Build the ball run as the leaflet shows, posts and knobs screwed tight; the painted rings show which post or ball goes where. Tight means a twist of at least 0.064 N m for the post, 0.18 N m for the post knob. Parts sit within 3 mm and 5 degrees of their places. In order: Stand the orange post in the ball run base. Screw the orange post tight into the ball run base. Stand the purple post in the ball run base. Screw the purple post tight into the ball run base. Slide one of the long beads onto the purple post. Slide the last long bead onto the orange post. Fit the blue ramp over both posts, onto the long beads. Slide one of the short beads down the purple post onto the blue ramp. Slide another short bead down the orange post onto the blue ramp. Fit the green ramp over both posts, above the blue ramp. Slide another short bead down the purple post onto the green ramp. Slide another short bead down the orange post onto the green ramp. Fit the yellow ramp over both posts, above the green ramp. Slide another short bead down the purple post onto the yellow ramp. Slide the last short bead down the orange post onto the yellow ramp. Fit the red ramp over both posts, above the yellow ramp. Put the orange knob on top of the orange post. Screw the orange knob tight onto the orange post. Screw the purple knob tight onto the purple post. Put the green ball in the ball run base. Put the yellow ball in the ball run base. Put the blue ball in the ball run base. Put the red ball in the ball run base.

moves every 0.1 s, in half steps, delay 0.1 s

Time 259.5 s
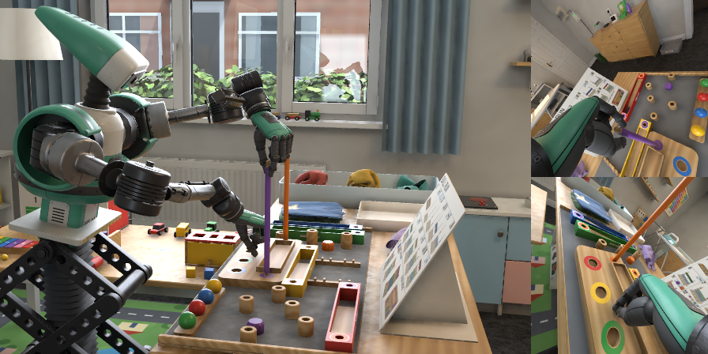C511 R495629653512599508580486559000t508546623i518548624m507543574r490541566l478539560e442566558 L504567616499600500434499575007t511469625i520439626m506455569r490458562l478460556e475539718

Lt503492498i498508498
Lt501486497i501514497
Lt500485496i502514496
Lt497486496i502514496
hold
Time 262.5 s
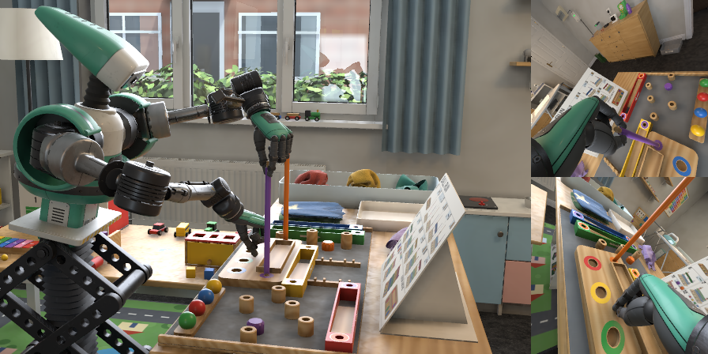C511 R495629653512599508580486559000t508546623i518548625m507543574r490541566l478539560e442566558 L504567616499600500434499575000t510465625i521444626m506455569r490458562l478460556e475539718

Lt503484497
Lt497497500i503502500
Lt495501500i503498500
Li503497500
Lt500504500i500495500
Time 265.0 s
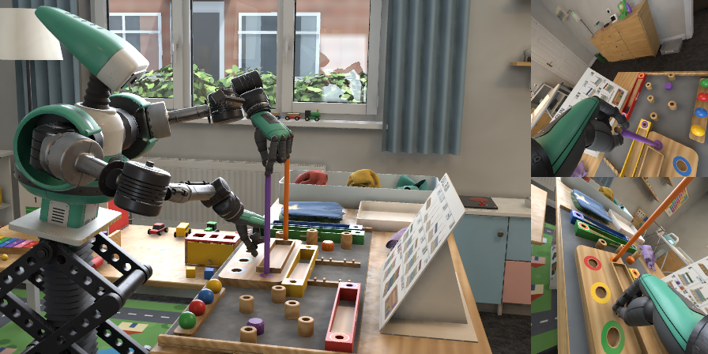C511 R495629653512599508580486559000t508546623i518548625m507543574r490541566l478539560e442566558 L504567616499600500434499575000t504463624i528445626m506455569r490458562l478460556e475540718

L503504502t510507500i491493500
Lt513506500i489495500
Lt509501500i492500500
Lt504494499i497507499
Lt501487497i501514497
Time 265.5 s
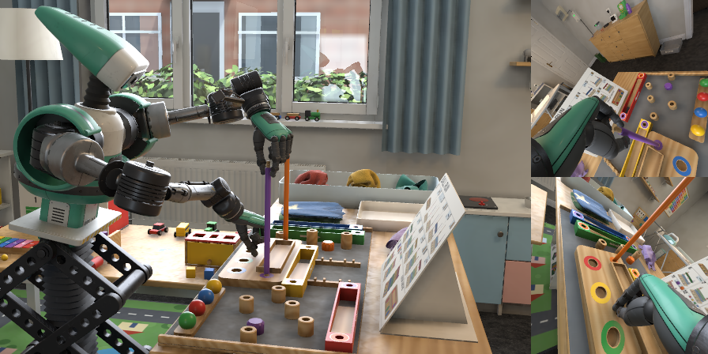C511 R495629653512599508580486559000t508546623i518548625m507543574r490541566l478539560e442566558 L504567616499600500434499575008t516470624i516439626m506455569r490458562l478460556e475540718

Lt500485496i502515496
Lt497487497i502514496
Lt498487497
L504504501t498486496i503514495
Lt499485496i504514495
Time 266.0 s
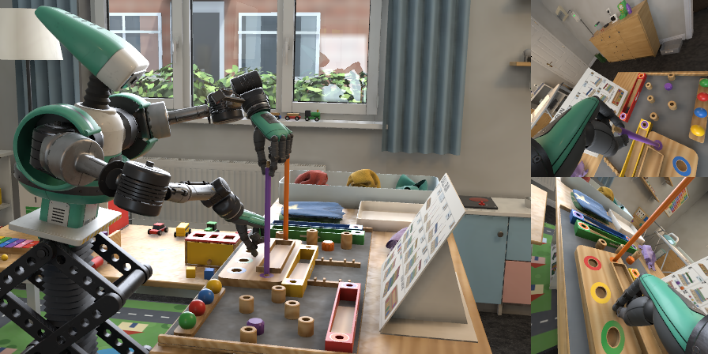C511 R495629653512599508580486559000t508546623i518548625m507543574r490541566l478539560e442566558 L504567616499600500434499575002t515467625i516443626m506455569r490458562l478460556e475540718

Lt499484496
Lt500484496i503514495
Lt501484496i501515495
hold
Lt504485497i498514495
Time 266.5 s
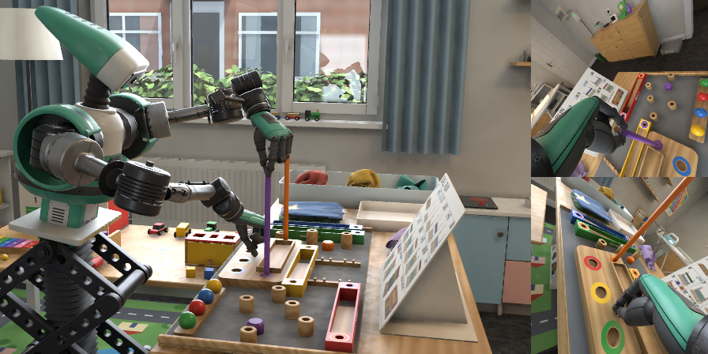C511 R495629653512599508580486559000t508546623i518548625m507543574r490541566l478539560e442566558 L504567616499600500434499575000t508464624i524446626m506455569r490458562l478460556e475540718

Lt497498500i503501500
Lt495500500i505498500
Lt496502500i503497500
Lt501505500i499495500
Lt507507500i492493500
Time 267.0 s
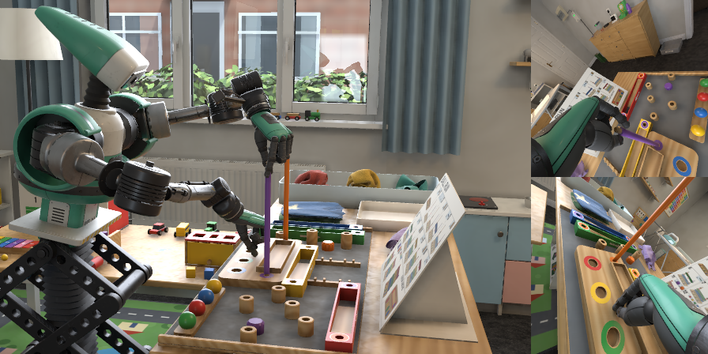C511 R495629653512599508580486559000t508546623i518548625m507543574r490541566l478539560e442566558 L504567616499600500434499575000t503464625i528445626m506455569r490458562l478460556e475540718

Lt512506500i489494500
Lt511503500i490498500
Lt507497499i496504499
Lt503489498i500511498
Lt501485496i502515496
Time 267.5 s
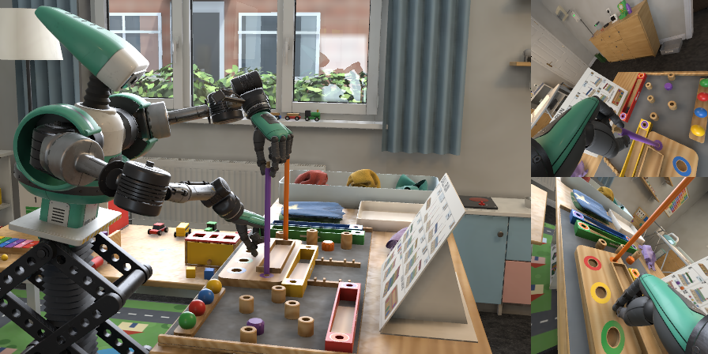C511 R495629653512599508580486559000t508546623i518548625m507543574r490541566l478539560e442566558 L504567616499600500434499575005t517468624i516441626m506455569r490458562l478460556e475540718

Lt497486496i502514496
hold
Lt497486496
Lt499485496i503513495
Lt499484496i503514495
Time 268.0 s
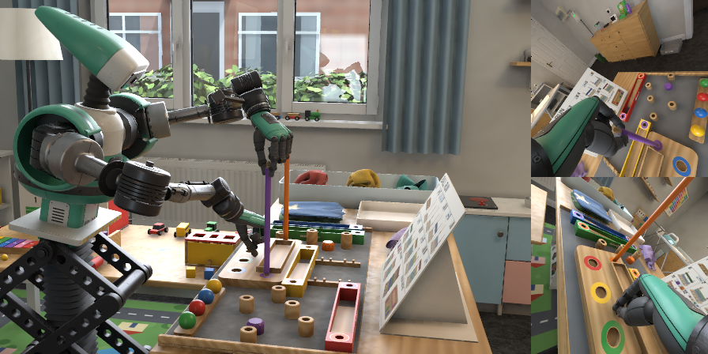C511 R495629653512599508580486559000t508546623i518548625m507543574r490541566l478539560e442566558 L504567616499600500434499575002t514467625i517443626m506455569r490458562l478460556e475540718

Li503514495
Lt500483496i502514495
Li501514495
Li500514495
Lt497497500i503502500
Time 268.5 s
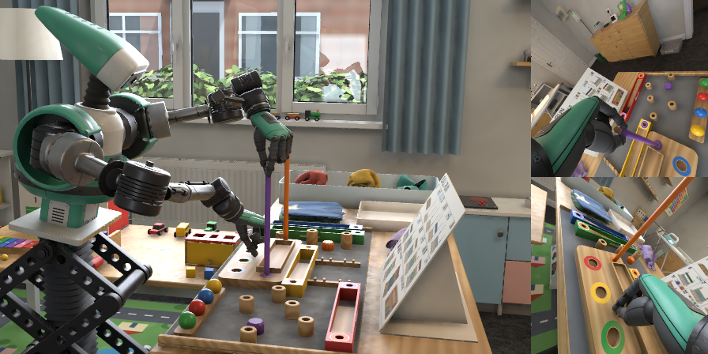C511 R495629653512599508580486559000t508546623i518548625m507543574r490541566l478539560e442566558 L504567616499600500434499575000t508463625i524446626m506455569r490458562l478460556e475540718

Lt495500500i504499500
Lt495501500i503498500
Lt499503500i501496500
Lt505506500i495494500
L503504502t511507500i490493500
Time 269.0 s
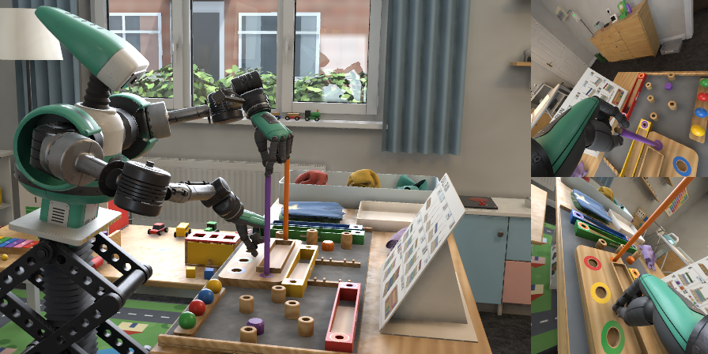C511 R495629653512599508580486559000t508546623i518548625m507543574r490541566l478539560e442566558 L504567616499600500434499575000t504465625i527444626m506455569r490458562l478460556e475540718

Lt512505500i489495500
Lt508500499i493501499
Lt504492498i498508498
Lt501486497i501515497
Lt501485497i502515497
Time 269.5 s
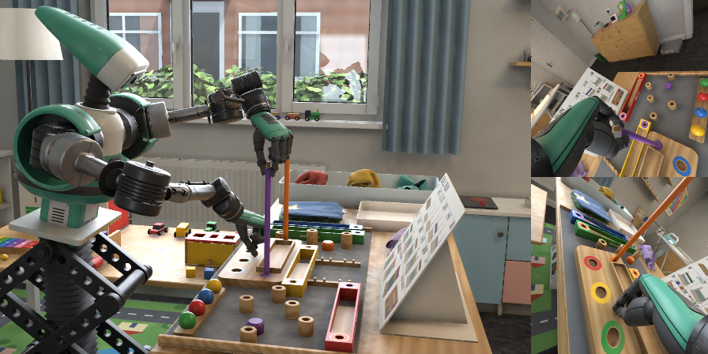C511 R495629653512599508580486559000t508546623i518548625m507543574r490541566l478539560e442566558 L504567616499600500434499575004t517467624i516442625m506455569r490458562l478460556e475540718

Lt497487497i502514496
Li503514495
Lt497486496
Lt499485496i504514495
Lt500484496
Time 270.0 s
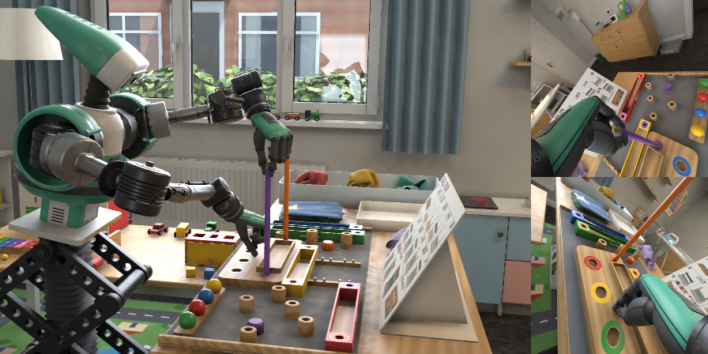C511 R495629653512599508580486559000t508546623i518548625m507543574r490541566l478539560e442566558 L504567616499600500434499575002t513467625i518444626m506455569r490458562l478460556e475540718

Lt501484496i502514495
Lt501484496
Li499515495
Lt504484497
Lt496498500i504501500
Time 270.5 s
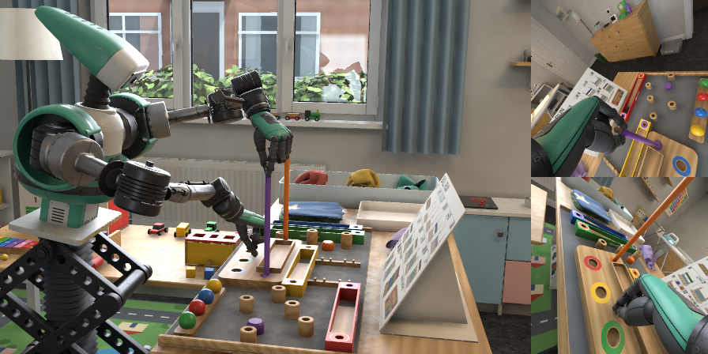C511 R495629653512599508580486559000t508546623i518548625m507543574r490541566l478539560e442566558 L504567616499600500434499575000t508464625i523445626m506455569r490458562l478460556e475540718

Lt494500499i506499499
L506506502t496502499i504498499
Lt502505500i498495500
Lt509507500i492493500
Lt512506500i488494500
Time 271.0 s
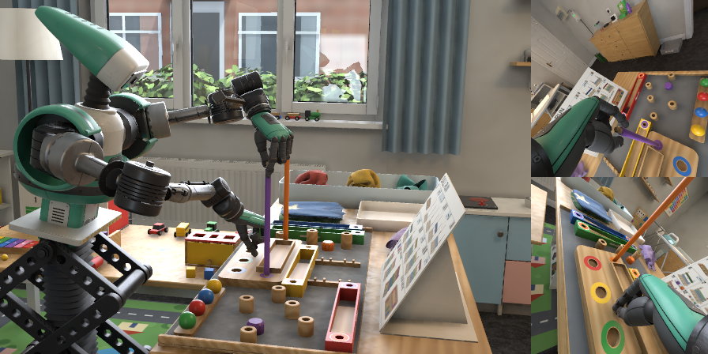C511 R495629653512599508580486559000t508546623i518548625m507543574r490541566l478539560e442566558 L504568616499600500434499575002t505466624i526442626m506455569r490458562l478460556e475540718

Lt510502500i491498500
Lt505496499i496505499
Lt502488498i501512498
Lt501485496i502515496
Lt498486496i502514496
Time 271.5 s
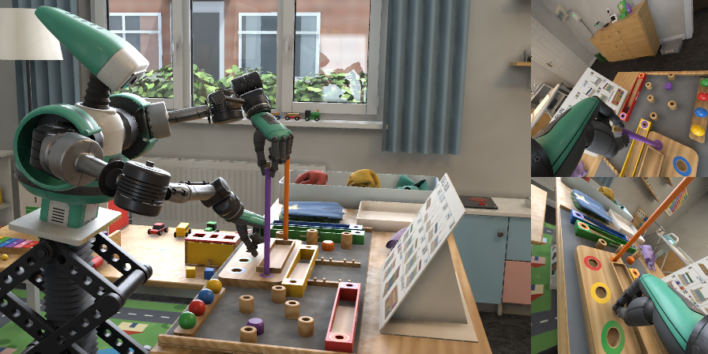C511 R495629653512599508580486559000t508546623i518548625m507543574r490541566l478539560e442566558 L504568616499600500434499575003t516467624i516443626m506455569r490458562l478460556e475540718

hold
Lt498486496i503514495
Lt499485496
Lt499484496i504514495
hold
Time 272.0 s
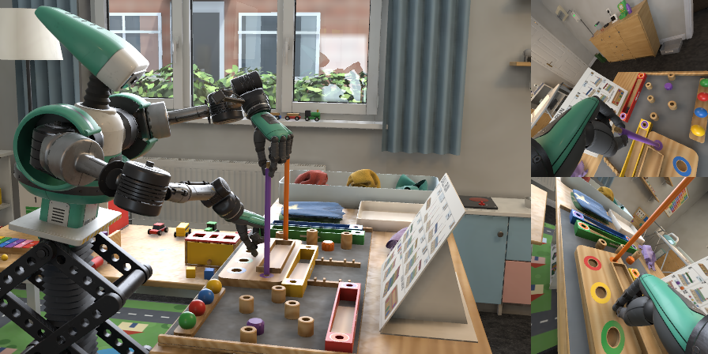C511 R495629653512599508580486559000t508546623i518548625m507543574r490541566l478539560e442566558 L504567616499600500434499575002t513467625i518444626m506455569r490458562l478460556e475540718

Lt500483496i502514495
Li500515495
Lt503484497
Lt497498500i503502500
Lt495500500i505499500
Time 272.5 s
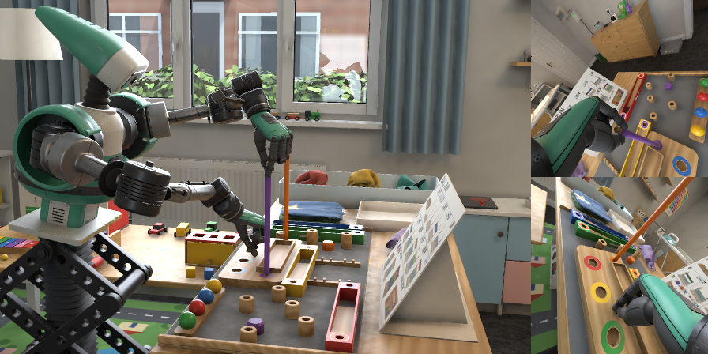C511 R495629653512599508580486559000t508546623i518548625m507543574r490541566l478539560e442566558 L504567616499600500434499575000t507463625i524446626m506455569r490458562l478460556e475540718

Lt495501499
Lt500504500i500496500
L503504502t506507500i494494500
Lt512507500i490493500
Lt512504500i490496500
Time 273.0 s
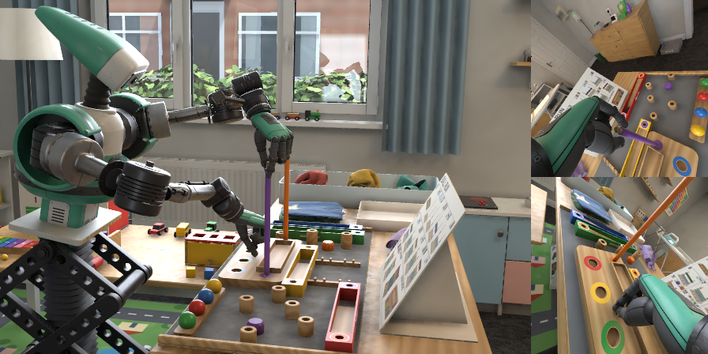C511 R495629653512599508580486559000t508546623i518548625m507543574r490541566l478539560e442566558 L504568616499600500434499575005t507468625i524441626m506455569r490458562l478460556e475540718

Lt508498499i494502499
Lt503491498i499510498
Lt501485497i502515497
Lt497486497i502514496
hold
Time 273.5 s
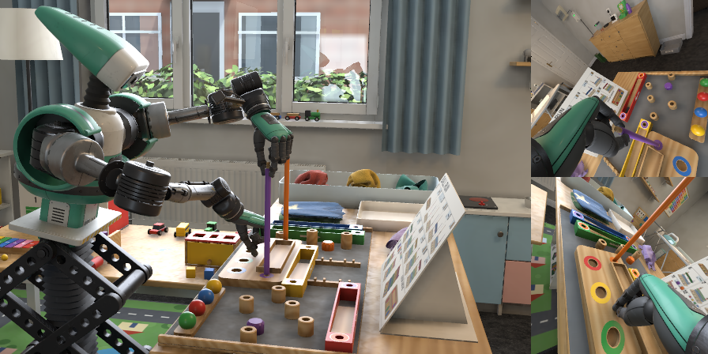C511 R495629653512599508580486559000t508546623i518548625m507543574r490541566l478539560e442566558 L504568616499600500434499575003t517467625i516443626m506455569r490458562l478460556e475540718

Lt497486496i502514495
Li503514495
Lt499485496i504514495
Lt500484496
Li502515495
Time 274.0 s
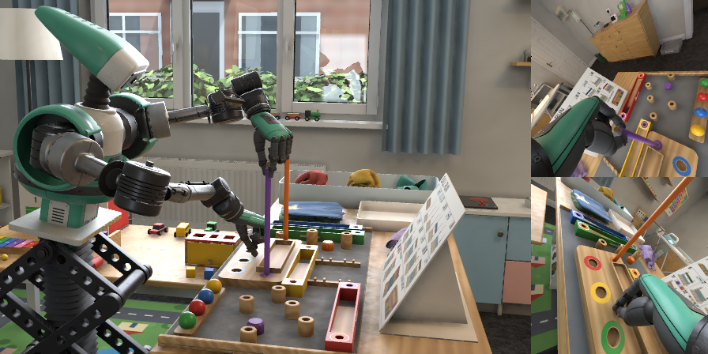C511 R495629653512599508580486559000t508546623i518548625m507543574r490541566l478539560e442566558 L504568616499600500434499575001t512466625i520443626m506455569r490458562l478460556e475540718

Lt501484496
Lt502484497
Lt496497500i502503500
Lt495499500i504501500
Lt495501499i506499499
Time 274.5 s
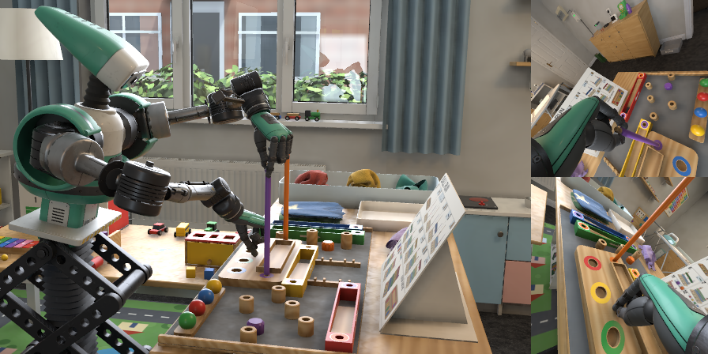C511 R495629653512599508580486559000t508546623i518548625m507543574r490541566l478539560e442566558 L504567616499600500434499575000t506463625i524445627m506455569r490458562l478460556e475540718

L504506501t498502499i502498499
Lt504506500i497494500
Lt510507500i491493500
Lt513506500i489495500
Lt509501500i492499500
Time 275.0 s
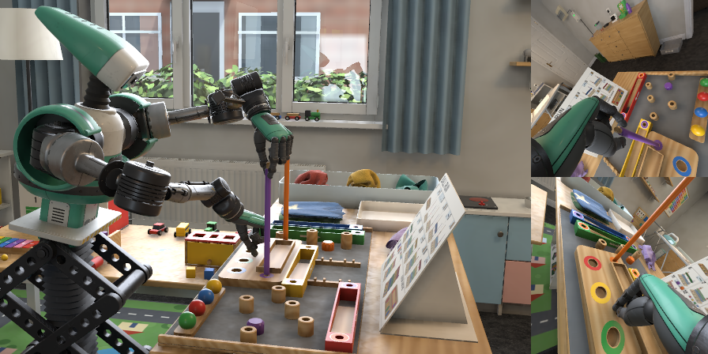C511 R495629653512599508580486559000t508546623i518548625m507543574r490541566l478539560e442566558 L504568616499600500434499575008t513470624i519439626m506455569r490458562l478460556e475540718

Lt505494499i497507499
Lt501487497i501514497
Lt500484496i502515496
Lt497486497i502514496
Lt497486496
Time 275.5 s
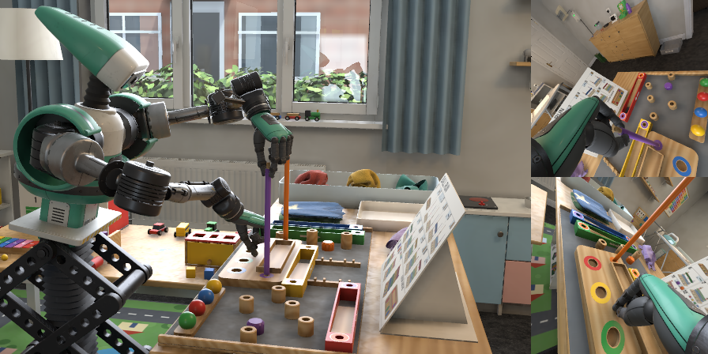C511 R495629653512599508580486559000t508546623i518548625m507543574r490541566l478539560e442566558 L504568616499600500434499575003t516467624i516443626m506455569r490458562l478460556e475540718

Li503514495
Lt499485496
Lt499484496i504514495
Lt499483496i503514495
Li502514495
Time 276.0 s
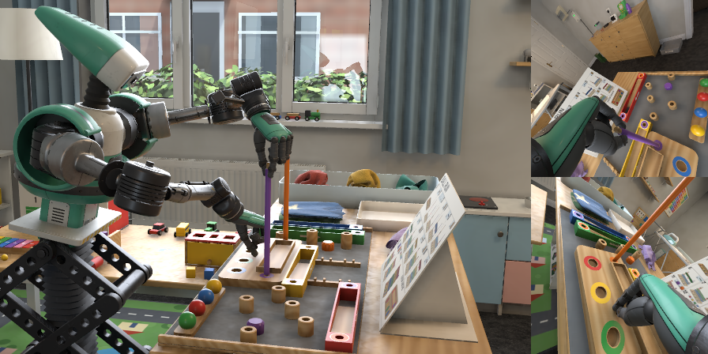C511 R495629653512599508580486559000t508546623i518548625m507543574r490541566l478539560e442566558 L504568616499600500434499575001t512466625i520444626m506455569r490458562l478460556e475540718

Lt502484496i500515495
hold
Lt496498500i502501500
Lt495500500i504498500
Lt496502500i503497500
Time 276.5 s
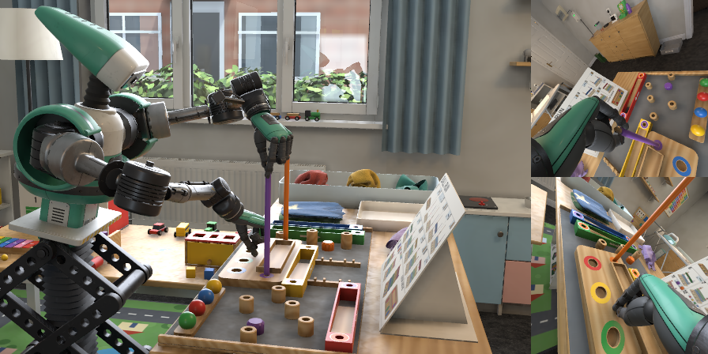C511 R495629653512599508580486559000t508546623i518548625m507543574r490541566l478539560e442566558 L504568616499600500434499575000t505463625i525447626m506455569r490458562l478460556e475540718

Lt501505500i499495500
Lt507507500i493493500
Lt512506500i489494500
Lt511503500i491497500
Lt507497499i496504499
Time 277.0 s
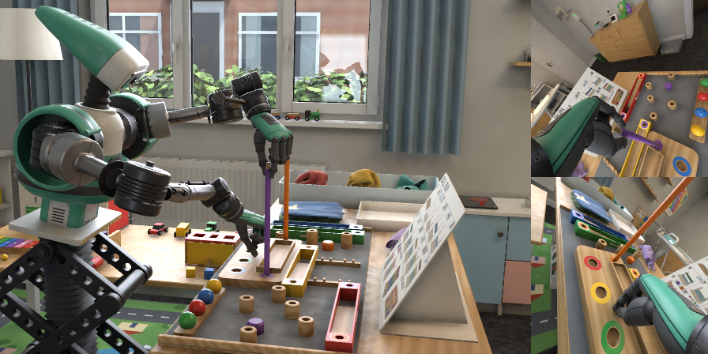C511 R495629653512599508580486559000t508546623i518548625m507543574r490541566l478539560e442566558 L504568616499600500434499575008t513470625i519439626m506455569r490458562l478460556e475540718

Lt503489498i500511498
Lt501485496i502515496
Lt498486496i502514496
Lt497486496
hold
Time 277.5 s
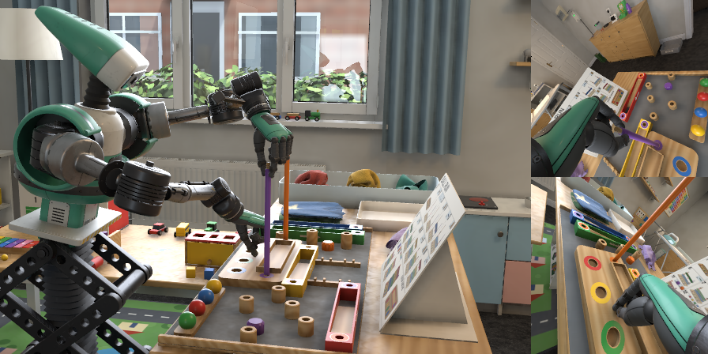C511 R495629653512599508580486559000t508546623i518548625m507543574r490541566l478539560e442566558 L504568616499600500434499575003t516467624i517443626m506455569r490458562l478460556e475540718

Lt499485496i503513495
Lt499484496i503514495
hold
Lt501484496i501514495
Lt502484496
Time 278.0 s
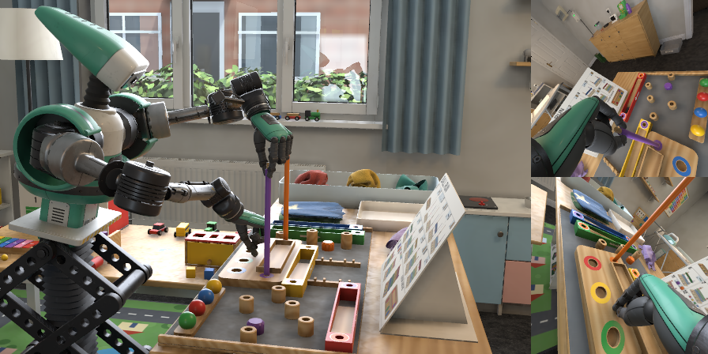C511 R495629653512599508580486559000t508546623i518548625m507543574r490541566l478539560e442566558 L504568616499600500434499575001t511465625i521444626m506455569r490458562l478460556e475540718

Li500514495
Lt497497500i503502500
Lt494499500i504500500
Lt494500500i504498500
Lt499503500i501496500
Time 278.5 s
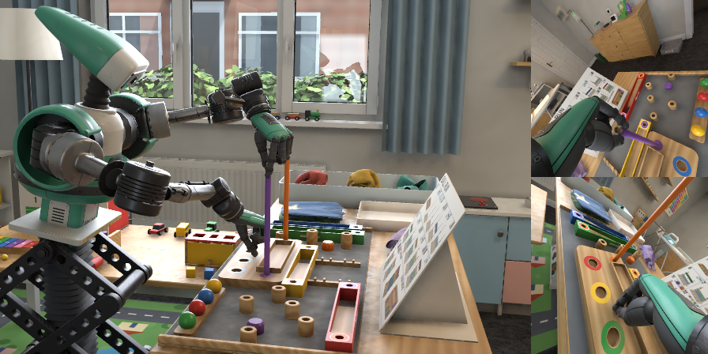C511 R495629653512599508580486559000t508546623i518548625m507543574r490541566l478539560e442566558 L504568616499600500434499575000t504463625i527446626m506455569r490458562l478460556e475540718

L503504502t505506500i495494500
Lt511507500i490494500
Lt512505500i489496500
Lt509500499i494500499
Lt504492498i498508498
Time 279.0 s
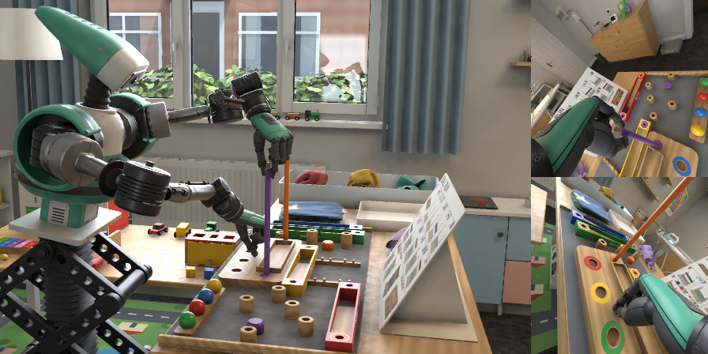C511 R495629653512599508580486559000t508546623i518548625m507543574r490541566l478539560e442566558 L504568616499600500434499575008t516470625i516439626m506455569r490458562l478460556e475540718

Lt501486497i501514497
Lt500485497i502515497
Lt497487497i502514496
Lt497486496i503514495
hold
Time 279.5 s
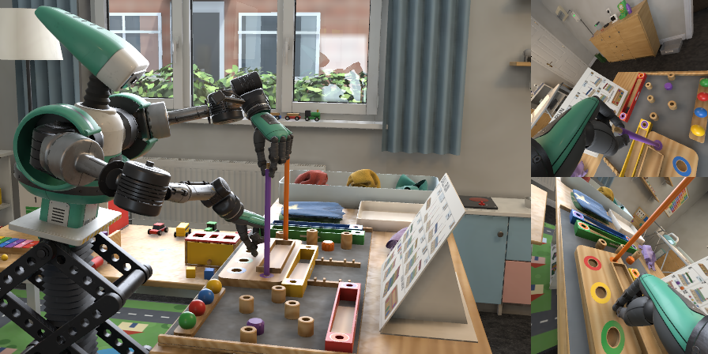C511 R495629653512599508580486559000t508546623i518548625m507543574r490541566l478539560e442566558 L504568616500600500434499575003t516467625i516443626m506455569r490458562l478460556e475540718

Lt499485496i504514495
Lt500484496
Lt500483496i502514495
Li500514495
Li499515495
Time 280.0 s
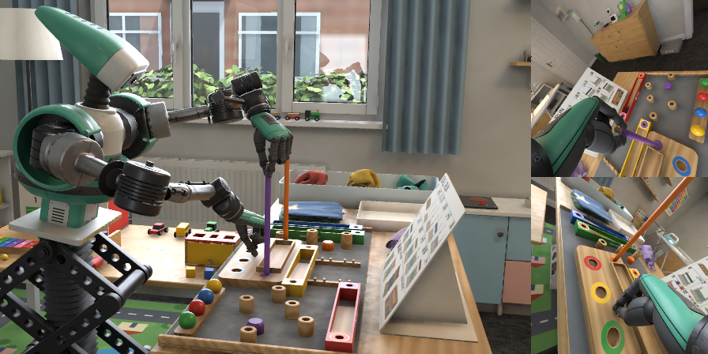C511 R495629653512599508580486559000t508546623i518548625m507543574r490541566l478539560e442566558 L504568616499600500434499575000t510465625i522445626m506455569r490458562l478460556e475540718

hold
Lt496498500i504501500
Lt494500500i506499500
Lt496501500i504497500
Lt502505500i498495500
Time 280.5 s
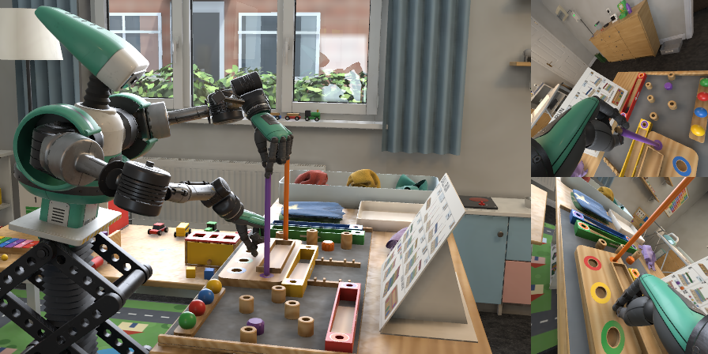C511 R495629653512599508580486559000t508546623i518548625m507543574r490541566l478539560e442566558 L504568616499600500434499575000t503464625i528445626m506455569r490458562l478460556e475540718

Lt509507500i492493500
Lt512506500i488494500
Lt510502499i491498499
Lt505496499i496505499
Lt502488497i501512497
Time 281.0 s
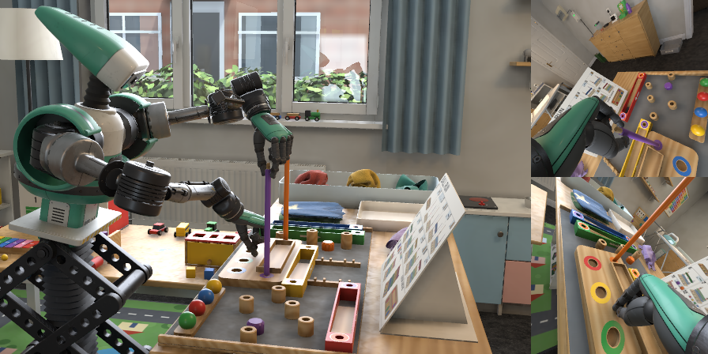C511 R495629653512599508580486559000t508546623i518548625m507543574r490541566l478539560e442566558 L504568616499600500434499575006t516469624i516440626m506455569r490458562l478460556e475540718

Lt501485496i502515496
L504504501t498486497i502514496
hold
Lt498486496i503514495
Lt499485496
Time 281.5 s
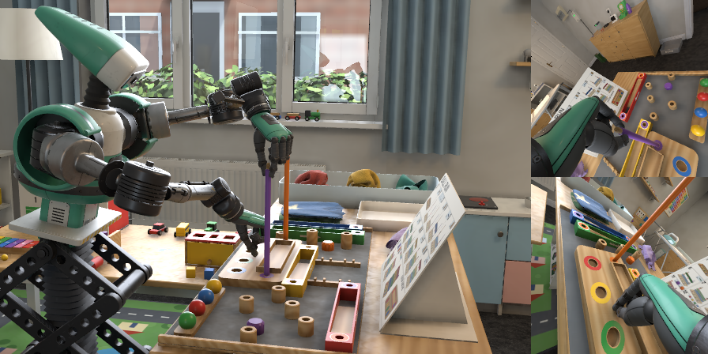C511 R495629653512599508580486559000t508546623i518548625m507543574r490541566l478539560e442566558 L504568616499600500434499575003t515467625i516443626m506455569r490458562l478460556e475540718

Lt499484496i504514495
Li503514495
Lt501483496i502514495
Li500514495
Li499514495
